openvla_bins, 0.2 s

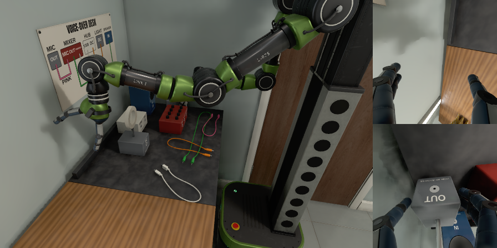R -15 -142 1381, -44 71 55, -17 53 -83, 93, tips 0 -56 146, 12 54 147, -12 54 147. L -360 31 738, -65 67 37, 75 64 16, 126, tips 0 75 145, 12 -74 147, -12 -74 147. Base. Camera 688, 2 -84 -54

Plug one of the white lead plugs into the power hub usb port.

138 118 111 120 134 136 147 128 133 126 128 123 126 128 123 126 128 128 128 128 128 128 255 128 128 128 128 128 128 128 128 128 128 128 128
